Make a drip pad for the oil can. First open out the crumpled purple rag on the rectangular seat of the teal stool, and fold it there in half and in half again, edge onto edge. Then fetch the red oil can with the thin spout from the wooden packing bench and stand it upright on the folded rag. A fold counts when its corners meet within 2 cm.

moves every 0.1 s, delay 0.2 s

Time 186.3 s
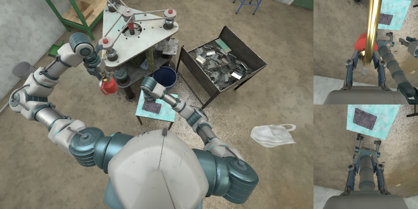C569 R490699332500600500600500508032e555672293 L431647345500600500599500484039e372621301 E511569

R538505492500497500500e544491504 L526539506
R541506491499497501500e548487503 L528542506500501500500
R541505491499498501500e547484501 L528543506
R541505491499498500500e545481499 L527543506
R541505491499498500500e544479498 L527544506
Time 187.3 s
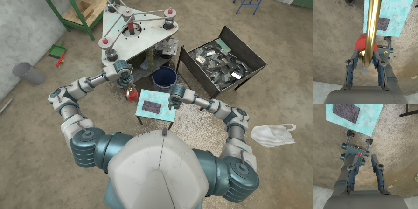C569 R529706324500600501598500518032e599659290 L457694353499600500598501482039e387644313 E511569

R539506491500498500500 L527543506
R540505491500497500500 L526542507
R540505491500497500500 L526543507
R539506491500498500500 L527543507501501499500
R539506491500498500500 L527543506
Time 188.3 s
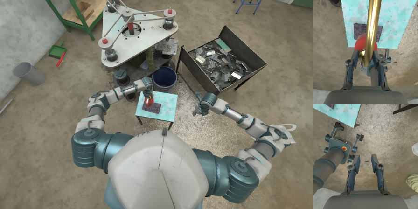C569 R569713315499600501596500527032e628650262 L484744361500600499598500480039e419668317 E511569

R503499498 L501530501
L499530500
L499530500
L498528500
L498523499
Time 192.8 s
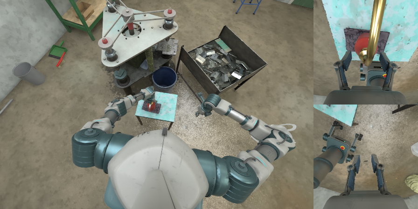C569 R572714315499600500596501528032e629649259 L486777362500600500598500480075e442678312 E511569

L499458500
L497451500
L492449499
L484454497e469484506
L470465495
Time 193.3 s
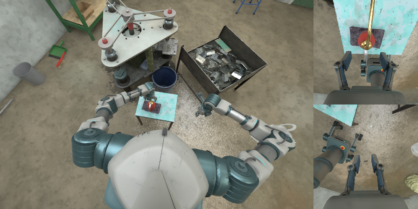C569 R572714315499600500596501528032e629649259 L485757363500600501598500480075e429675315 E511569

L457475493
L451481492
L450482492
L451483492
L454484493
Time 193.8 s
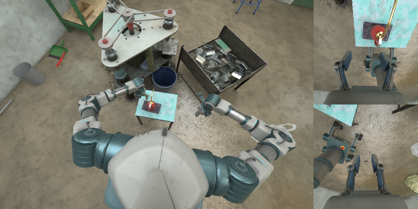C569 R572714315499600500596501528032e630649259 L466741360500600501598500480075e407667313 E511569

L463487494
L475490495
L488494498
hold
hold
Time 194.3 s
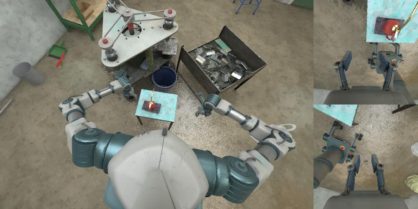C569 R572714315499600500596500528032e630649259 L447735358500600501598500480075e390658307 E511569

hold
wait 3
L501499498
hold
hold
hold
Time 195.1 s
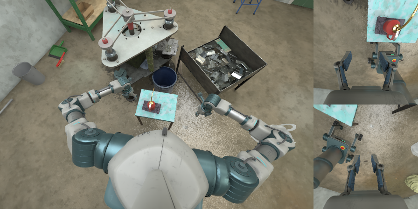C569 R572714315499600500596500528032e630649259 L447735358500600500598500480075e390658306 E511569

hold
hold
hold
hold
hold
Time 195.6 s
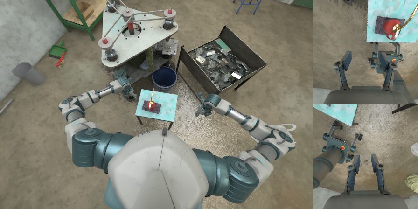C569 R572714315499600500596500528032e630649259 L447735357500600500598500480075e390658306 E511569

hold
hold
hold
hold
hold
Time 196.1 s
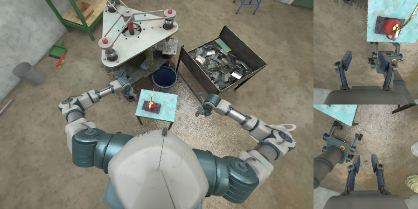C569 R572714315499600500596500528032e630649259 L447735357500600500598500480075e390658306 E511569

done
